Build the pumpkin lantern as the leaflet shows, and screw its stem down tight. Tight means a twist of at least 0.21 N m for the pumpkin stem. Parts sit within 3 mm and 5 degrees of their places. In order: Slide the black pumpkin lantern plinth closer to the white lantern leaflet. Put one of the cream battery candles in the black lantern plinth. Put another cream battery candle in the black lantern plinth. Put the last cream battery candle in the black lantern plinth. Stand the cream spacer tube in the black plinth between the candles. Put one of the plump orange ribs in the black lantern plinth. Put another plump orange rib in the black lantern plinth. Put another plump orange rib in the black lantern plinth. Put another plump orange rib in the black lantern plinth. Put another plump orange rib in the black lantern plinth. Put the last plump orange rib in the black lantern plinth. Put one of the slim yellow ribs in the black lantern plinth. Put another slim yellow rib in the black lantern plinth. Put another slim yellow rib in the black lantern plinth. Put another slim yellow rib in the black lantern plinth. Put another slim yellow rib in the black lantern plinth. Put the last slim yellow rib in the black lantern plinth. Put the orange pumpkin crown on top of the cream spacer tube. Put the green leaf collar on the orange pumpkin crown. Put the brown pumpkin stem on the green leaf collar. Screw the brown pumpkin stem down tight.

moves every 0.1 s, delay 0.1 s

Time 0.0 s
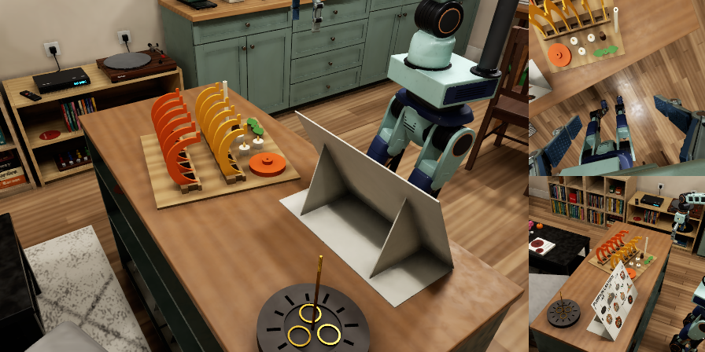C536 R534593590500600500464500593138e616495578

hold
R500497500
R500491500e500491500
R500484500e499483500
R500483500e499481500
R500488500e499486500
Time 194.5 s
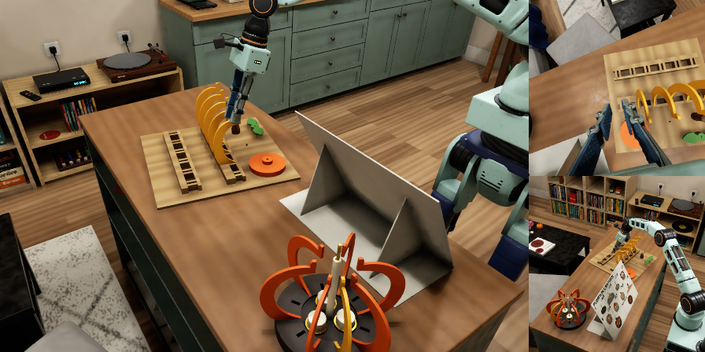C536 R480624500471595486458500591024e586536502

R492504527501505500500
R496501512501503501500
R499500504
hold
hold
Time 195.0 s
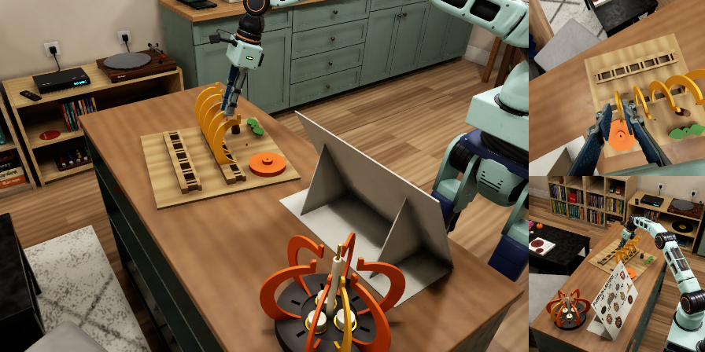C536 R477626512469595489466500594024e583543506

R498509499
R497517498
R496526498501500500500
R495528498
R496524498
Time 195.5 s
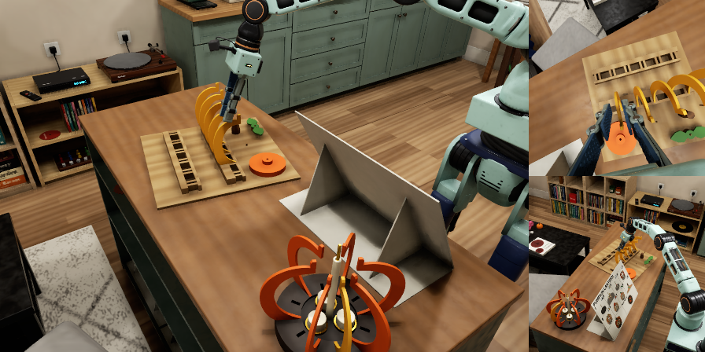C536 R476632512469595489466499594024e582546505

R496517499
R498508499
hold
R500500500
R500500500500500500476
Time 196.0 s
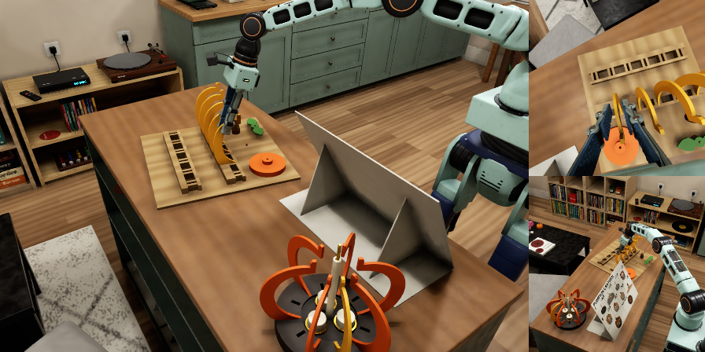C536 R474640511469595490466499594024e580552505

hold
R500500500
hold
hold
hold
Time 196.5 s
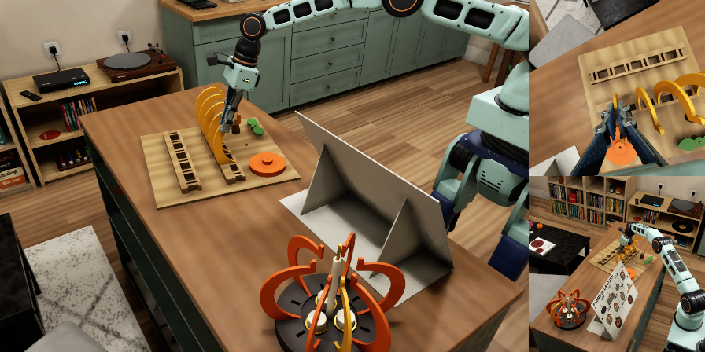C536 R474640511469595490466499594005e580552505

hold
hold
R501493500
R501486500
R500481500
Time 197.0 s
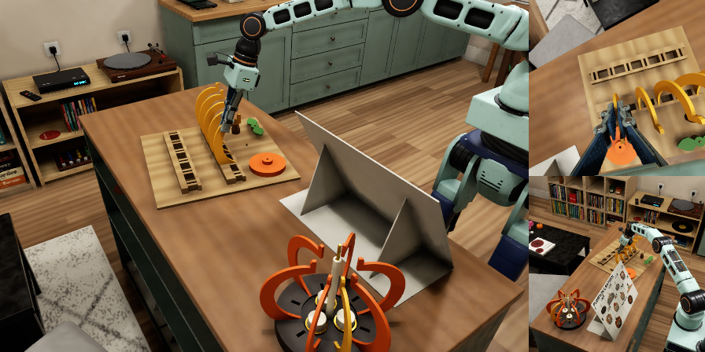C536 R474639511469595490466499594005e580551505

R500481497
R502484489500502500500
R505488478500505500500
R509489463500508499500
R511489452500511499500
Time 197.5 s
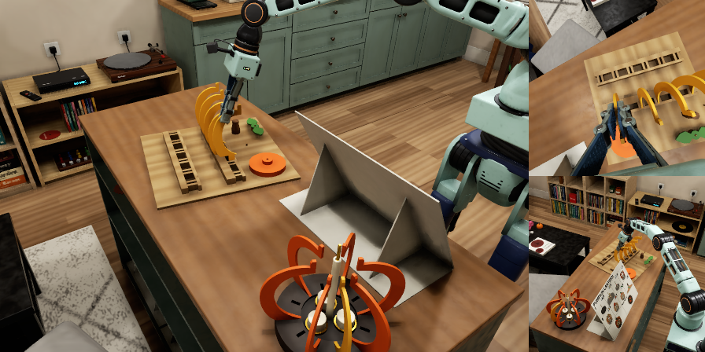C536 R475630507469594491469499595005e582544502

R512490446500512499500
R513492444500512499500
R513495443500512499500
R513497443500513499500
R513498443499513499500
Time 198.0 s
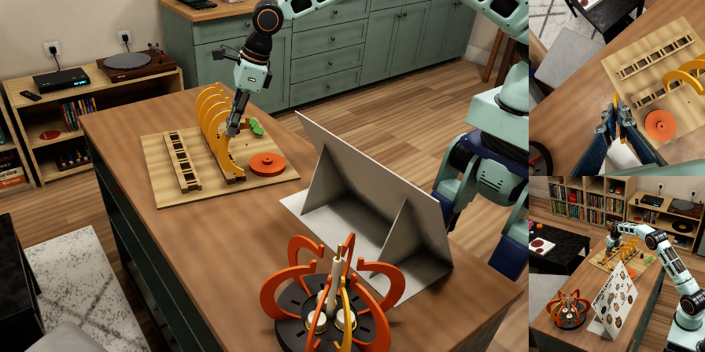C536 R482625478468595497490500600005e587531482

R513498442499513499500
R514499442500512499500
R513501443500512500500
R513502443500512500500
R514501442500512500500
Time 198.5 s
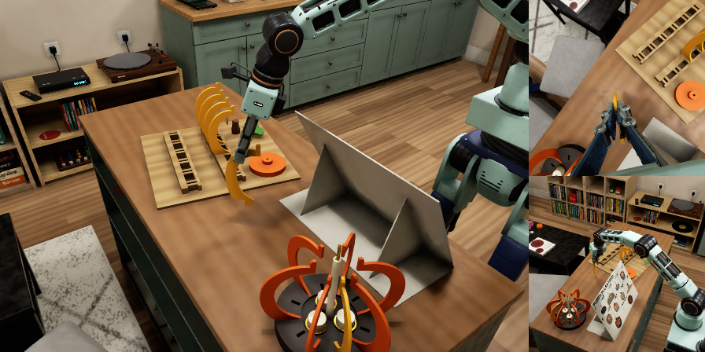C536 R489625447469595504514500599005e592530461

R515503442500512500500
R515503444500511500500
R517505443500510500500
R519506444500509500500
R522507447500507501500
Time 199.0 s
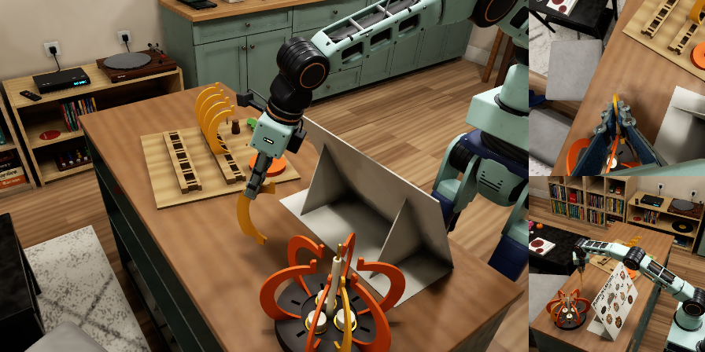C536 R497626416470595511535500594005e596540442

R524508451500505500500
R526510457500503500500
R525511464
R520509473
R515507482
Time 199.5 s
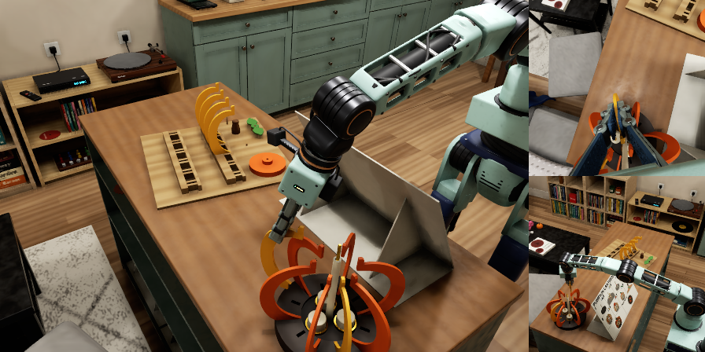C536 R509631391471595514543500590005e602549429

R507504492
R502501497
hold
R500500500
hold
